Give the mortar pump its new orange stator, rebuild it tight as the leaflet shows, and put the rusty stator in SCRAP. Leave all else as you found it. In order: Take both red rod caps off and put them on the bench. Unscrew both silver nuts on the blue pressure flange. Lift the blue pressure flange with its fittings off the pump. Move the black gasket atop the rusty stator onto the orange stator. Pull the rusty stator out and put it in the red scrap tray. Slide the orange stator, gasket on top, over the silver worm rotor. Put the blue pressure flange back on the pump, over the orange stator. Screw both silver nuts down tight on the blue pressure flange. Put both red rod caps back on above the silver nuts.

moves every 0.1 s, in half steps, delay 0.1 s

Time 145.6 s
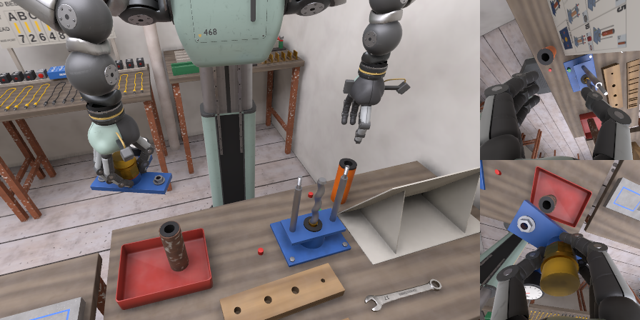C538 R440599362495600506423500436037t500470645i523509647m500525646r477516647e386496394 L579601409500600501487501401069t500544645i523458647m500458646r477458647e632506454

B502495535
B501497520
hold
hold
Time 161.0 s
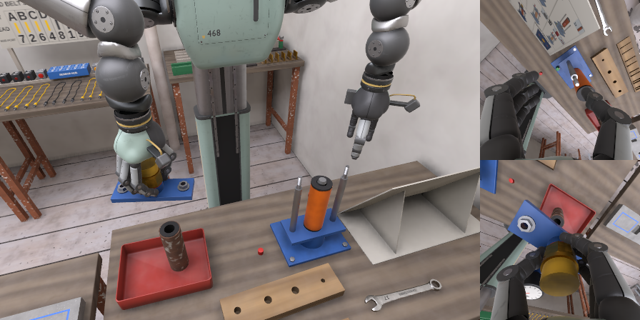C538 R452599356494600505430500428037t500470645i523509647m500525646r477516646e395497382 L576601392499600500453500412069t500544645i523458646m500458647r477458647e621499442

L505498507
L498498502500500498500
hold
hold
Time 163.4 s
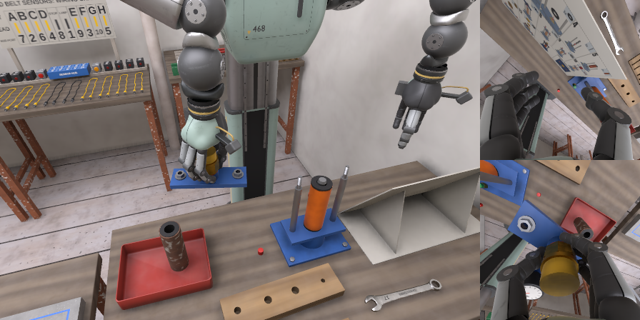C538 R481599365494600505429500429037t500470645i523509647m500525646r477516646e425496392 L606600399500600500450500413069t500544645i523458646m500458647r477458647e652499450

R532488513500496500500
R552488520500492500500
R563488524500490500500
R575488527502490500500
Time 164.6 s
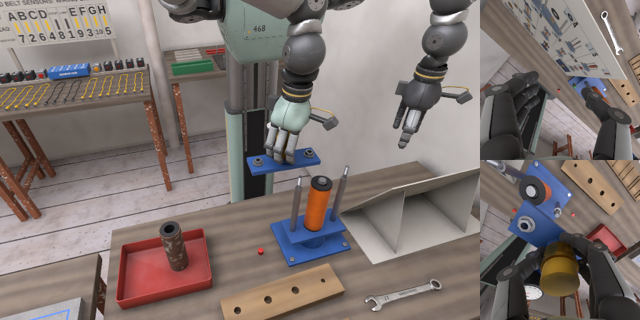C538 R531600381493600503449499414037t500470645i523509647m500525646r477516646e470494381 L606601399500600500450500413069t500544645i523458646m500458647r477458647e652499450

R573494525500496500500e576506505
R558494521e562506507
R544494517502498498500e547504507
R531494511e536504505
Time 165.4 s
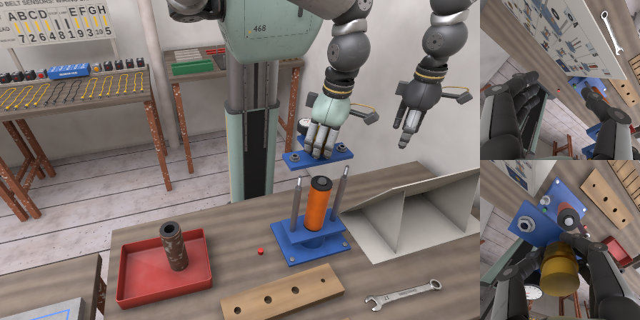C538 R549602386493600503451499413037t500470645i523509647m500525646r477516646e486496382 L607601399500600500450500413069t500544645i523458646m500458647r477458647e652499450

hold
hold
hold
R494490501
R492490499 L496498501
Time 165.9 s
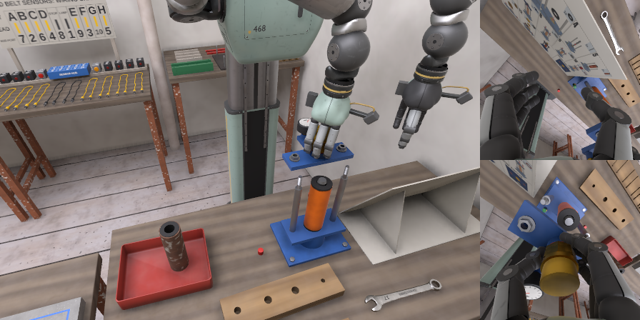C538 R549601386493600502451499413037t500470645i523509647m500525646r477516646e486496382 L607601399500600500450500413069t500544645i523458646m500458647r477458647e652499450

R492490501
L493496503
hold
L497498504
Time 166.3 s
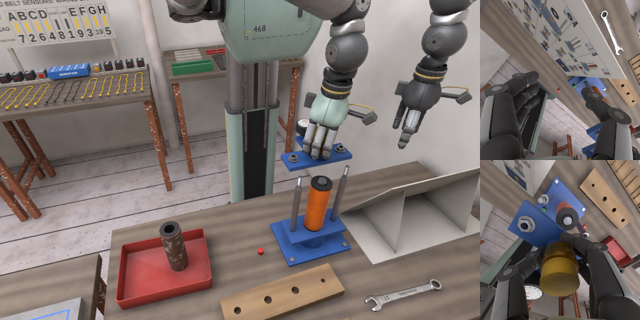C538 R548602386493600502451499413037t500470645i523509647m500525646r477516646e486496382 L606601399500600500450500413069t500544645i523458646m500458647r477458647e652499449

hold
Lt500503501i500492501m500496501r500492501
Lt500513503i500475500m500487502r500478500
Lt500522502i500458495m500476501r500457494
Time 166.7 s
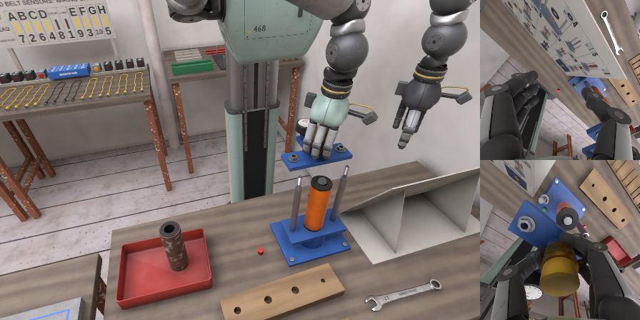C538 R548602386493600502451499413037t500470645i523509647m500525646r477516646e486496382 L606601399500600500450500413072t500546645i523454647m500456647r477454647e652499449

Lt500525500i500455487m500474499r500454487
Lt500521498i500467486m500481498r500466486
Li500481488
Li500488491r500490492
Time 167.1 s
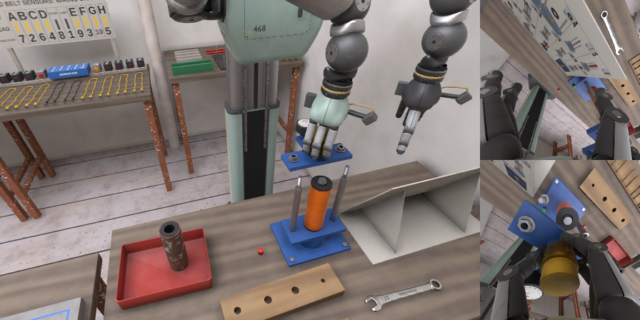C538 R548602386493600502451499413037t500470645i523509647m500525646r477516646e486496382 L606601399500600500450500413126t500571646i523406636m500428647r477406636e652499449

Lt500503499r500493494
R498490502 Lt500500499m500501500
R501490492 Lt500496500m500505500r500497498
R505492482 Lt500492500m500508500
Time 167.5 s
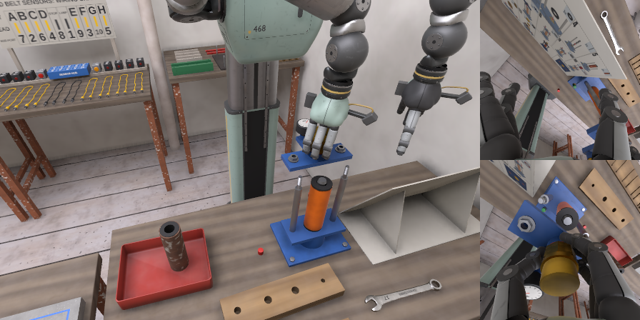C538 R548602385493600502451499413037t500470645i523509647m500525646r477516646e486496382 L606601399500600500450500413126t500574645i523398629m500427647r477399630e652499449

R510492475 Lt500490500m500510500
R512494473500500500500 Lt500490499m500510499
R510496475 Lt500491499m500510499
R505498482 Lt500493500m500510500
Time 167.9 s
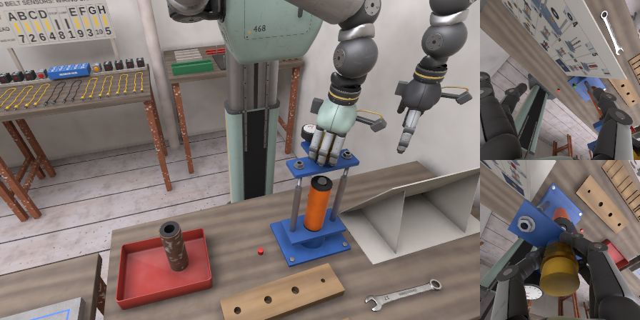C538 R551603379493600502451498413037t500470645i523509647m500525646r477516646e488497382 L606601399500600500450500413106t500563645i523398629m500440647r477397629e652499449

R501496490 Lt500494500m500511500
Lt500494500m500511500
R497488504 Lt500493500m500512500
Lt500492499m500505500
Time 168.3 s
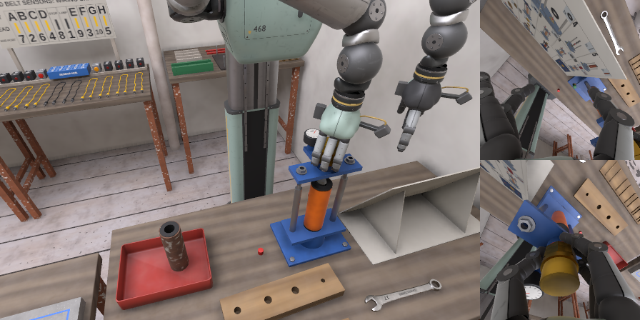C538 R552604377493600502451498413037t500470645i523509647m500525646r477516646e489498382 L606601399500600500450500413084t500556645i523398629m500454646r477397629e652499449

Lt500491499m500505500
Lt500491500
Lt500491500
Lt500498500i500501501m500509499r500501501
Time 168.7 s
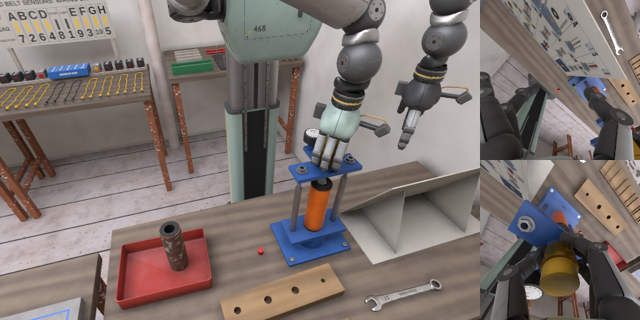C538 R552604377493600502451498413037t500470645i523509647m500525646r477516646e489498382 L606601399500600500450500413071t500548645i523398629m500458646r477397629e652499449

Lt500491500i500506505m500520497r500503503
Lt500502500i500499500m500499500r500500499
Lt500499500r500499499
Lt500498500m500491502
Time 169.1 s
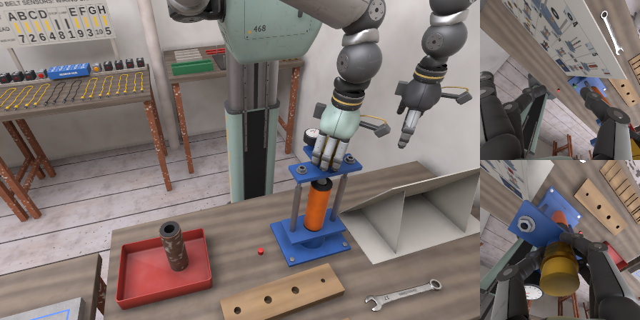C538 R552604377493600502451498413037t500470645i523509647m500525646r477516646e489498382 L606601399500600500450500413058t500543645i523400631m500467646r477399631e652499449

R497490504 Lt500498500m500495501
R497494504 Lm500498500
R497498504
R498500502
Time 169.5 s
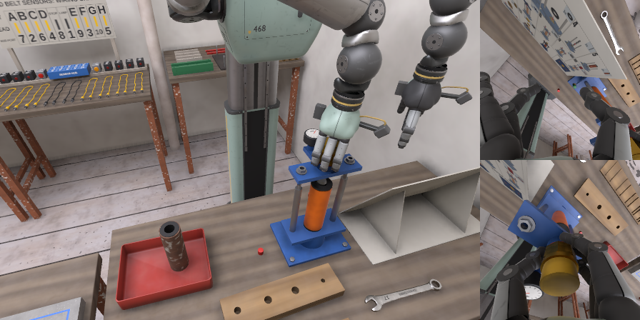C538 R552605377493600502451498413037t500470645i523509647m500525646r477516646e489498382 L606601399500600500450500413065t500542645i523397629m500460647r477397629e652499449

R498500502
R497500504
R495500503
R495500503
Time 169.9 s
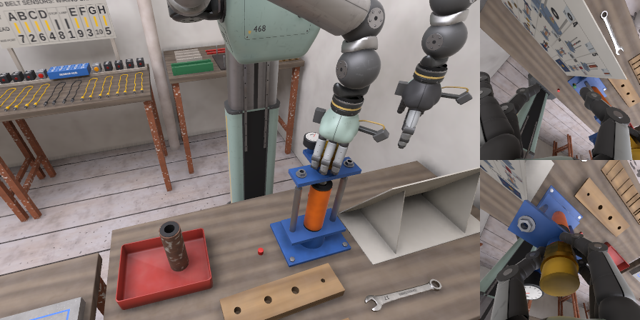C538 R552607377493600502451498413037t500470645i523509647m500525646r477516646e490500382 L606601399500600500450500413065t500542645i523397629m500460647r477397629e652499449

R498500502
R498500502
R498500502
R497500504
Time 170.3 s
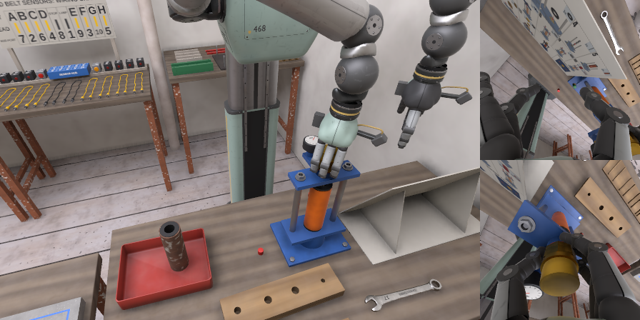C538 R552610377493600502451498413037t500470645i523509647m500525646r477516646e490501381 L606601399500600500450500413065t500542645i523397629m500460647r477397629e652499449

R497500504
R497500504
R498500502
R496498501
